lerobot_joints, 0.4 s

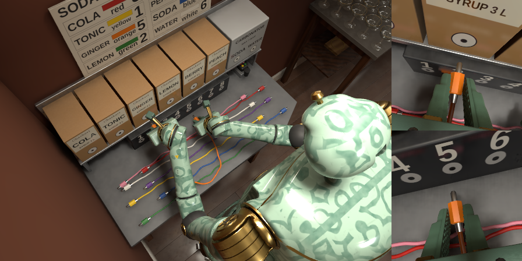R joints 23 0 -47 80 8 -80 74, 504 -17 60, 64 -1 -77, 0 -100 1, 18. L joints 19 7 -19 106 28 -99 51, 531 170 176, 64 1 -77, 1 -100 0, 17. Torso joints 479. Base. Camera 54 369 1212, 33 -27 -90, -61 -79 2
{"right_j1.pos": 23.2, "right_j2.pos": -0.3, "right_j3.pos": -46.8, "right_j4.pos": 79.8, "right_j5.pos": 7.8, "right_j6.pos": -80.4, "right_j7.pos": 73.9, "right_grip.pos": 16, "left_j1.pos": 19.1, "left_j2.pos": 6.7, "left_j3.pos": -19.4, "left_j4.pos": 105.8, "left_j5.pos": 28.2, "left_j6.pos": -98.6, "left_j7.pos": 51.1, "left_grip.pos": 16, "t1.pos": 478.5, "forward.pos": 0.0, "left.pos": 0.0, "turn_left.pos": 0.0}

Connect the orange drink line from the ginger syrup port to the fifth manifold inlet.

{"right_j1.pos": 24.4, "right_j2.pos": -0.4, "right_j3.pos": -47.0, "right_j4.pos": 76.9, "right_j5.pos": 7.6, "right_j6.pos": -77.8, "right_j7.pos": 73.6, "right_grip.pos": 0, "left_j1.pos": 19.8, "left_j2.pos": 6.9, "left_j3.pos": -19.9, "left_j4.pos": 103.9, "left_j5.pos": 27.9, "left_j6.pos": -96.7, "left_j7.pos": 50.4, "left_grip.pos": 0, "t1.pos": 478.6, "forward.pos": 0.2, "left.pos": 0.0, "turn_left.pos": 0.0}
